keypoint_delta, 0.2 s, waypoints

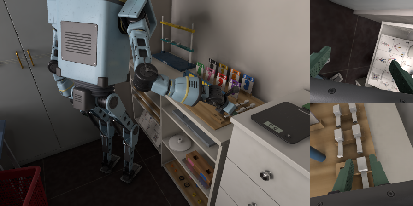R 375 613 842, 62 70 34, 49 0 -87, 30. L -533 994 1411, 45 80 39, 72 -58 37, 110. Base. Camera 1435, -1 55 84, 100 3 0

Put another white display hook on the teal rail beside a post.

R500501501515501473485501526 L501500500 B500500500
